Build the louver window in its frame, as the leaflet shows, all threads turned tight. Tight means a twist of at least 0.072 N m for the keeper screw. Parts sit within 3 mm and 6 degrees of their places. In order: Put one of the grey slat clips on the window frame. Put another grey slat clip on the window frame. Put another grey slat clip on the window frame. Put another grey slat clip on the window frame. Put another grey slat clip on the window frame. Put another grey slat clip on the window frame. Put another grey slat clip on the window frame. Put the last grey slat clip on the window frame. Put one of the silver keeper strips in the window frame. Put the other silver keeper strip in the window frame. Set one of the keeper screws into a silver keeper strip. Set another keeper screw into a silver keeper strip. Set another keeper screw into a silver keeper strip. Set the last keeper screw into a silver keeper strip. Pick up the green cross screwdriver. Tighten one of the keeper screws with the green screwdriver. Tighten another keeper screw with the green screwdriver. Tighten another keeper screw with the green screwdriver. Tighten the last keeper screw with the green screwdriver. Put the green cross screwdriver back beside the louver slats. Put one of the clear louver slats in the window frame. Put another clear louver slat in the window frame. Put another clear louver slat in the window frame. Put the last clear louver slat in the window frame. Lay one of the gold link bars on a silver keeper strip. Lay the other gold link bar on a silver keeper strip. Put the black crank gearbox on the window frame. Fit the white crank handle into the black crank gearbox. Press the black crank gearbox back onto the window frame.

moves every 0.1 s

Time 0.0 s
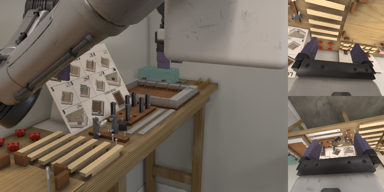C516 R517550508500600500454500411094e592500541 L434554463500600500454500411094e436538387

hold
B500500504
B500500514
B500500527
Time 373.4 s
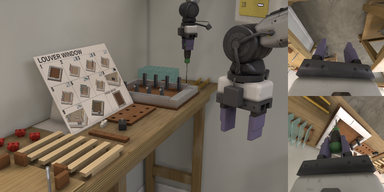C516 R549559651500600501531500405029e583439657 L546567410500600499566500425052e603485363

hold
R500501500
hold
hold
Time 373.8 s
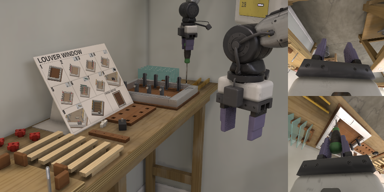C516 R549559651500600500531500405029e583439657 L546567410500600499566500425052e603485363

hold
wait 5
R500499499
hold
R500498500
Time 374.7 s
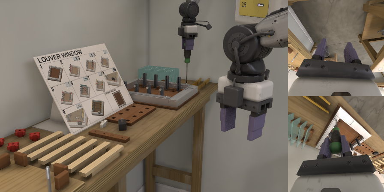C516 R549559651500600501531501405029e583438657 L546567410500600499566500425052e603485363

R501497500
hold
R500499500
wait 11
R499500501
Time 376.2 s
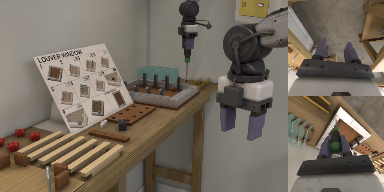C516 R549558651500600501531500405029e583438656 L546567410500600499566500425052e603485363

hold
hold
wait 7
R500500499
hold
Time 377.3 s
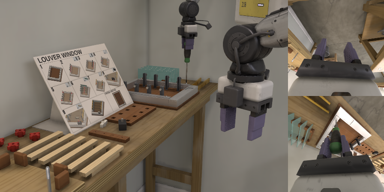C516 R549558651500600501531501405029e583438656 L546567410500600499566500425052e603485363

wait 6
R500501500
R500502500
R500502500
R500502500
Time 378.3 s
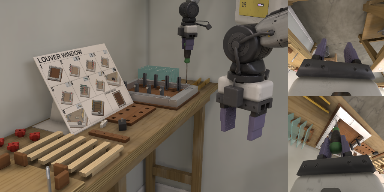C516 R549559651500600501531501405029e583438657 L546567410500600499566500425052e603485363

R500502500
R501502500500500501500
hold
R500500500500500500500
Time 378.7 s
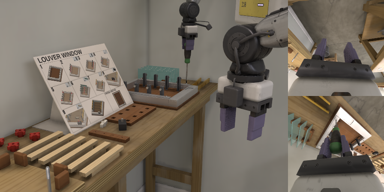C516 R549559651500600501531501405029e583438657 L546567410500600499566500425052e603485363

R499500500500500499500
R499500500
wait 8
R500501500
hold
hold
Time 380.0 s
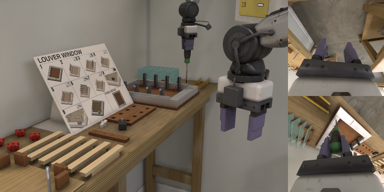C516 R549559651501600501531500405029e583439657 L546567410500600499566500425052e603485363

R500501500500502500500
R500502500500505500500
R500502500500507500500
R500501500500508500500
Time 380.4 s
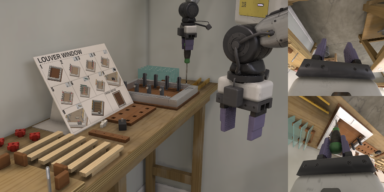C516 R548559651501600501525500403029e583439657 L546567410500600499566500425052e603485363

R500501500500509500500
R500501500500509500500
R500502500500508500500
R500502500500508500500
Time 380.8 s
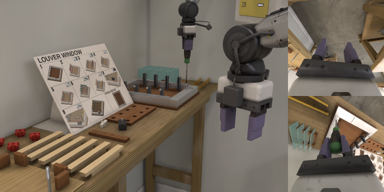C516 R548559651501600500513500401029e583439657 L546567410500600499566500425052e603485363

R500501500500508500500
R500501500500508500500
R500501500500508500500
R500501500500509500500
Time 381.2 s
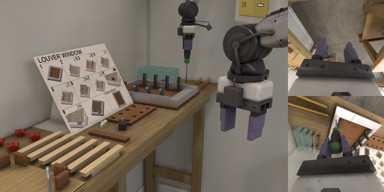C516 R548559651501600500501500400029e584439657 L546567410500600499566500425052e603485363

R502502500500509501500
R502501498501508501500
R500501498501508500500
R499501500500508499500
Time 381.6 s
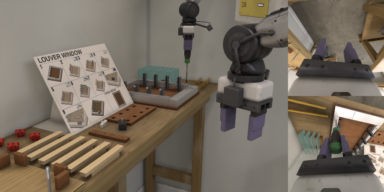C516 R549559650501600501488501401029e584439657 L546567410500600499566500425052e603485363

R500502501499508500500
R500501500500508500500
R500501500500509500500
R500502500500509500500
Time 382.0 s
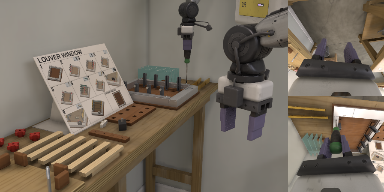C516 R548559651501600501476501403029e585440657 L546567410500600499566500425052e603485363

R500501500500508500500
R500501500500508500500
R500501500500508500500
R500502500500508500500
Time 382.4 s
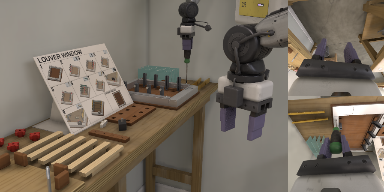C516 R548559651501600500466501406029e585440658 L546567410500600499566500425052e603485363

R500501500500508500500
R500501500500508500500
R500501500500509500500
R500501500500509500500
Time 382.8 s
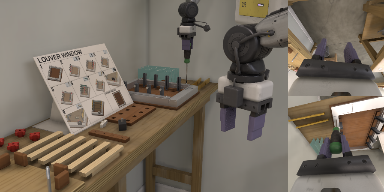C516 R548559651501600500453501411029e585440658 L546567410500600499566500425052e603485363

R500501500500508500500
R500501500500508500500
R500501500500508500500
R500501500500508500500
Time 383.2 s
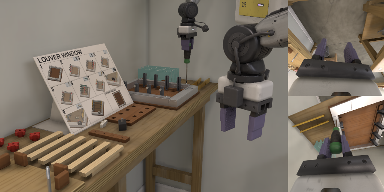C516 R548559651501600500443501418029e586441658 L546567410500600499566500425052e603485363

R500501500500508500500
R500501500500508500500
R500501500500508500500
R500501500500508500500
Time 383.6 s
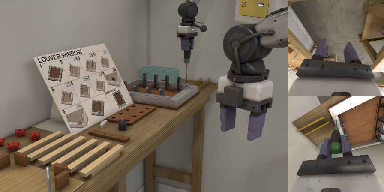C516 R548559651502600500434501425029e586441658 L546567410500600499566500425052e603485363

R500500500500497500500
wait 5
R500501500
hold
R500502500
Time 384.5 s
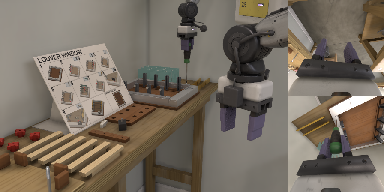C516 R548559651502600500436501423029e586441658 L546567410500600499566500425052e603485363

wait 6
R500501500
hold
R500502500
hold
R500503499
hold
R500503500500504500500
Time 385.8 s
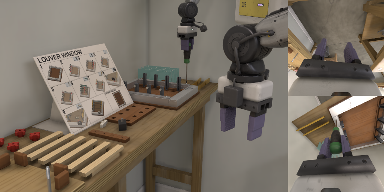C516 R548559651502600500436501423029e586441658 L546567410500600499566500425052e603485363

R500503500500510500500
R500503500500514500500
R500503500500516500500
R502503500500517501500
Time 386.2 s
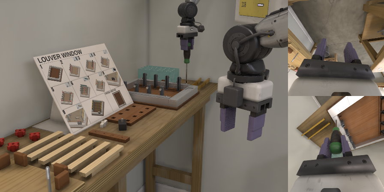C516 R548559651502600499423501436029e586441658 L546567410500600499566500425052e603485363

R502503498501516501500
R500503498501516500500
R499503499500516499500
R501503501499517500500
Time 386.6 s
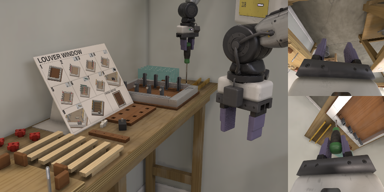C516 R548559651502600500412502453029e587442658 L546567410500600499566500425052e603485363

R500503499500517500500
R500503499500516500500
R501504499500516500500
R500503499500517500500
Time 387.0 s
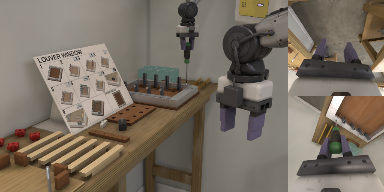C516 R548559651501600500402501479029e587442659 L546567410500600500566500425052e603485363

R500503499500517500500
R500503499500516500500
R500504499500516500500
R500504499500516500500
